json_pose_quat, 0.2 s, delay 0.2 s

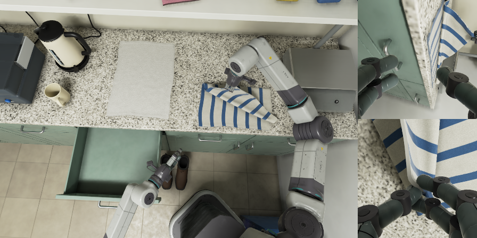R 561 -543 1044, 3 -15 -99, -37 92 -15, 0, tips 0 -4 144, 12 7 147, -12 -4 142. L 499 -157 942, 16 -93 -34, 6 -34 94, 42, tips 0 30 145, 12 -29 147, -12 -29 147. Camera 414 -78 1854, 22 -21 -95, -67 -74 1
{"right": {"position": [0.561, -0.543, 1.044], "rotation": [0.002, 0.191, -0.979, 0.077], "gripper": 0.000, "thumb": [0.000, -0.004, 0.144], "index": [0.012, 0.007, 0.147], "middle": [-0.012, -0.004, 0.142]}, "left": {"position": [0.499, -0.157, 0.942], "rotation": [0.572, 0.816, 0.073, 0.050], "gripper": 0.042, "thumb": [0.000, 0.030, 0.145], "index": [0.012, -0.029, 0.147], "middle": [-0.012, -0.029, 0.147]}}

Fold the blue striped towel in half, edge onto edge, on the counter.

{"right": {"position": [0.528, -0.455, 1.037], "rotation": [0.003, 0.081, -0.983, 0.162], "thumb": [0.000, 0.017, 0.132], "index": [0.012, -0.014, 0.137], "middle": [-0.012, -0.010, 0.139]}, "left": {"position": [0.499, -0.158, 0.942], "thumb": [0.000, 0.030, 0.146]}}
